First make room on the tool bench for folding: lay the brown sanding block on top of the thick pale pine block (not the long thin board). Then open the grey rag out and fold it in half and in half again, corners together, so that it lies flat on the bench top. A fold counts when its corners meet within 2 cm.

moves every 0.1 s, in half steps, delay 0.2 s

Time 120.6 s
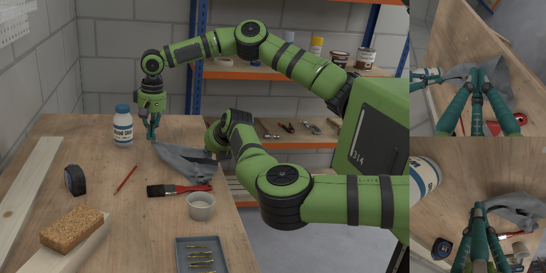C526 R466617495500600500590500544004e534540498 L510614478477568569591541490003e537578370

L500488496
hold
hold
hold
hold
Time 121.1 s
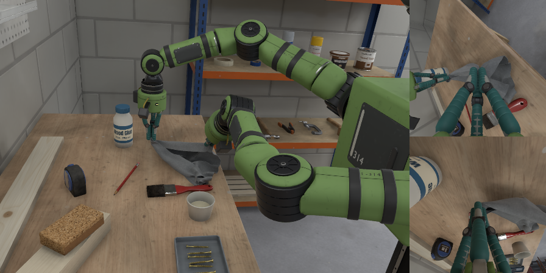C526 R466617495500600500590500544004e534540498 L510610476478570568590541486003e536575369

hold
hold
hold
hold
hold
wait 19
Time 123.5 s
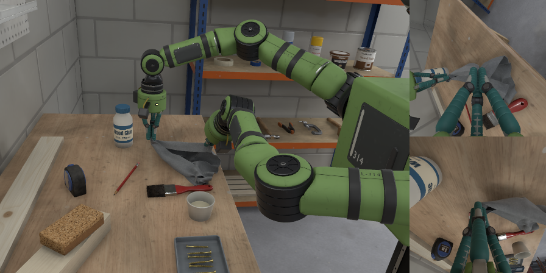C526 R466617495500600500590500544004e534540498 L510610476478570568590541486003e536575369

hold
hold
hold
hold
hold
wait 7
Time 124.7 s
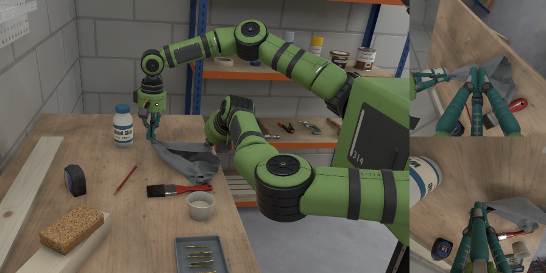C526 R466617495500600500590500544004e534540498 L510610476478570568590541486003e536575369

hold
hold
hold
hold
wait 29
R508490502497510501500 L505494499499504502500
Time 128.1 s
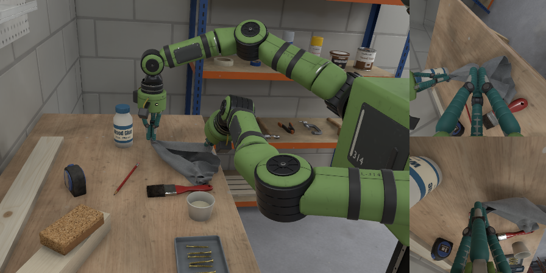C526 R466617495500600500590500544004e534540498 L510610476478570568590541486003e536575369

R518480506495520501500 L511486497498506503500
R529468510492530502500 L517478494497508505500
R537462512490536501500 L525474493494508506500
R540458514490540501500 L526472492494510506500
R541458512490542501500 L527470493494510506500
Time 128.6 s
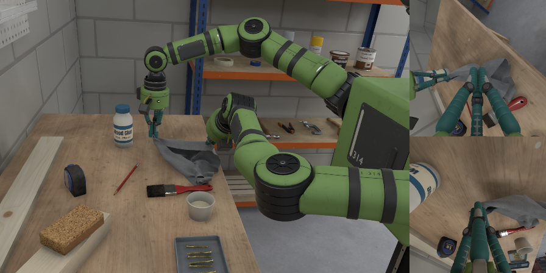C526 R470613496498600497595503531004e539537503 L512607476479570568588543482003e536573368

R541458512489542503500 L526468492494510506500
R540456511487542502500 L525468493494510506500
R541456512487542502500 L525468493493510508500
R540456514488542500500 L527470493495510509500
R540458514488542500500 L526470492496510507500
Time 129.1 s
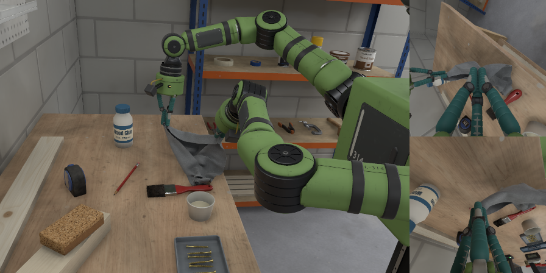C526 R479603499494599489600506499004e552534512 L518600474480572566585547474003e535568367

R540458514488542500500 L526470492494510506500
R540460514488542500500 L523470492494512506500
R541462517487542499500 L522472494494512506500
R543466518486540496500 L520472493494510506500
R545468519484540495500 L517472494494510506500
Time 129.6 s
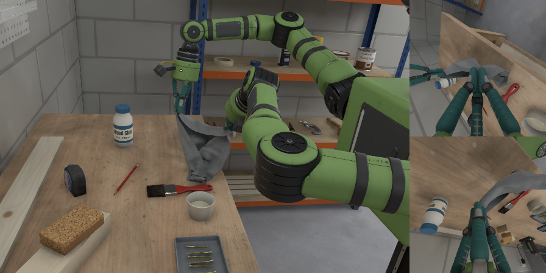C526 R488594502488598483594506465004e566536520 L524593472482574565579550465003e534562366

R545468519482540494500 L517472494494510506500
R545468519482540494500 L517474494494510506500
R543470518485538494500e538534518 L517474494494508506500
R543472518485538494500e548500509 L517474494494508506500
R544470521485538494500 L516476493494508506500
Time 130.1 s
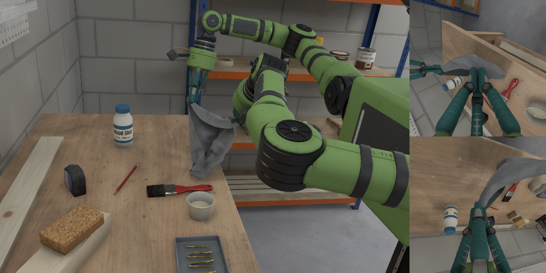C526 R498586506484595475578497437004e577546527 L528587471483576563574552457003e535557366

R546468520485540494500 L518474492494510506500
R546468520484540495500 L517474494494510506500
R545472522482540494500 L517474494494510506500
R547476523482540494500 L513476494494510506500
R548480521482540492500 L510480494494510506500
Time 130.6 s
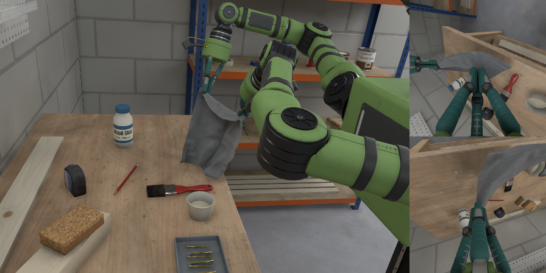C526 R508579510479593469555485418004e590539526 L532581469484578561568553450003e535553367

R552486518482538492500 L506484494494510506500
R553492517480538491500 L503486495494510506500
R552494518480536491500 L500488496494510506500
R548496516483534490500 L500490496494510506500
R540496514486528492500 L501492498496508507500
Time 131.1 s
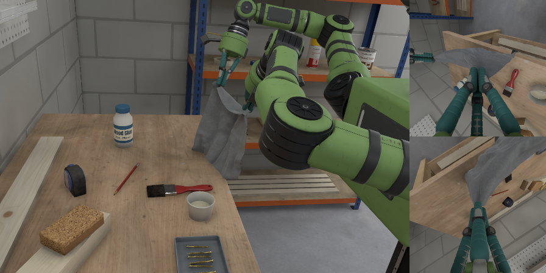C526 R519576515473589463526470408004e604534523 L534577468485580558562554443003e536549367

R531498511488522493500 L501494498497506505500
R519498507 L501496498
hold
L498500499
hold
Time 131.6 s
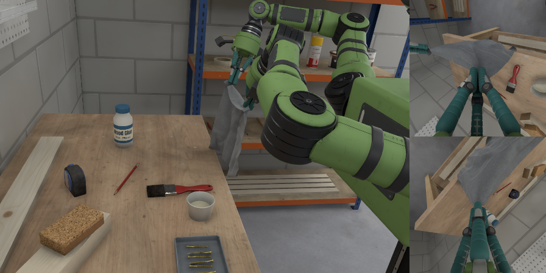C526 R527575517470587460508460409004e611532521 L534576467485581557557554438003e536548367

R500500500500500500500
hold
hold
hold
hold
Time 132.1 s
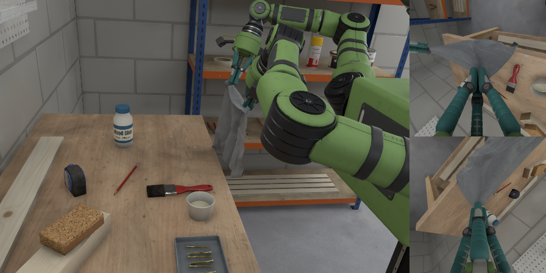C526 R527575518471587459508460409004e611532521 L534576467485581557557554438003e536548367

hold
hold
hold
hold
hold
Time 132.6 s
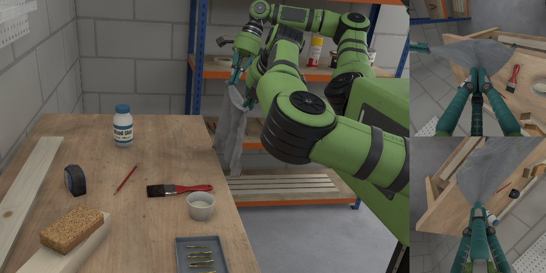C526 R527575518471587459508460409004e611532521 L534576467485581557557554438003e536548367

hold
hold
hold
hold
hold
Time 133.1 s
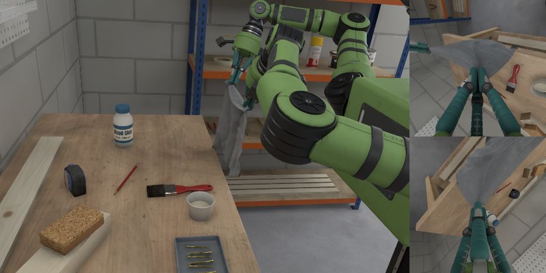C526 R527575518471587459508460409004e611532521 L534576467485581557557554438003e536548367

hold
hold
hold
hold
hold
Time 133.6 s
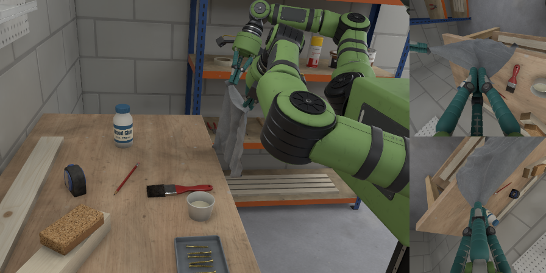C526 R527575518471587459508460409004e611532521 L534576467485581557557554438003e536548367

hold
hold
hold
hold
hold
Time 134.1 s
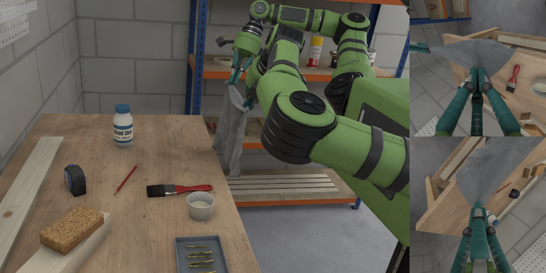C526 R527575518471587459508460409004e611532521 L534576467485581557557554438003e536548367

hold
hold
hold
hold
hold
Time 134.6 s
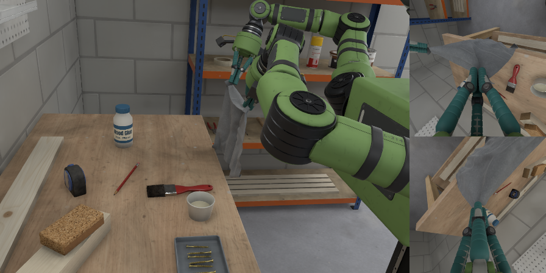C526 R527575518471587459508460409004e611532521 L534576467485581557557554438003e536548367

hold
hold
hold
hold
hold
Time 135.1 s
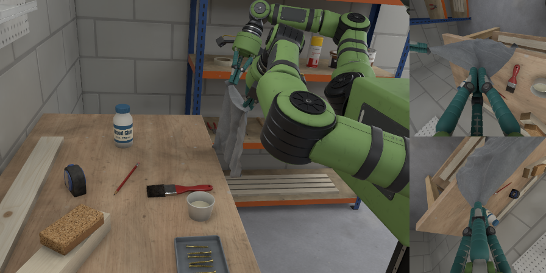C526 R527575518471587459508460409004e611532521 L534576467485581557557554438003e536548367

hold
hold
hold
hold
hold
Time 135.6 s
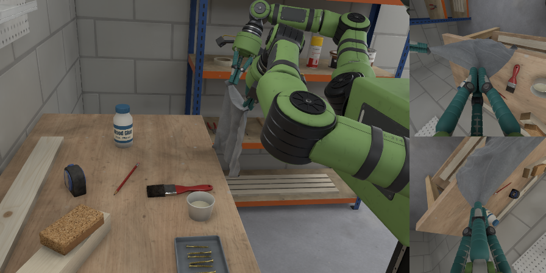C526 R527575518471587459508460409004e611532521 L534576467485581557557554438003e536548367

hold
hold
hold
hold
hold
